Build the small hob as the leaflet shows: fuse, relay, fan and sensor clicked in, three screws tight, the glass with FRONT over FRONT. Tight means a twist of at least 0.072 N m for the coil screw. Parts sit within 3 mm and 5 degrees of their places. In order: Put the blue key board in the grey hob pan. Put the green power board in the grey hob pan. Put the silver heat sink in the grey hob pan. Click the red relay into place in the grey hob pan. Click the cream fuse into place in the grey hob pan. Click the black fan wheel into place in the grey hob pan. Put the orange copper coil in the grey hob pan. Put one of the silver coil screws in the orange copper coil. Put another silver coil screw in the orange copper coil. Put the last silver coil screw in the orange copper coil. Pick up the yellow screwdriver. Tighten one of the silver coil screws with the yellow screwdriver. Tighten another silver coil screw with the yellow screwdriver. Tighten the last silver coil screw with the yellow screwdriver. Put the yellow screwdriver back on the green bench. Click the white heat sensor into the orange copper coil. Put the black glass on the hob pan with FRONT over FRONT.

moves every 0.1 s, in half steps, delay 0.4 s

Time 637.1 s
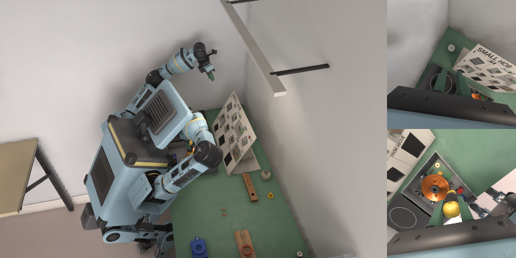C543 R471813548500600501446501416031e496751475 L506780653526596512544500410022e426767640

hold
Re507510503
Re517522507
Re523530508
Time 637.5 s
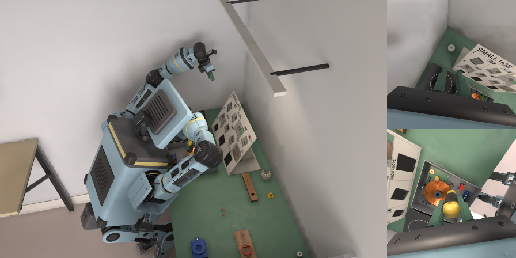C543 R471813548500600501432501426031e496751476 L506780653526596512544500410022e426767640

R498510499499498502500e524532510
R498504499499492502500e520528509
R500496500499488502500e515522506
R500486500499488502500e510518507
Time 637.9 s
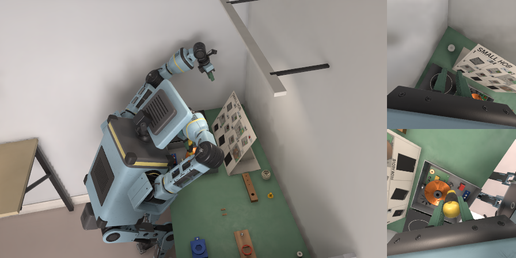C543 R471813548500600501432501426031e498754476 L506780653526596512544500410022e426767640

R498478499499488502500e507512505
R500484500500476500500e506512507
R502494501500460500500
R501500503498442499500
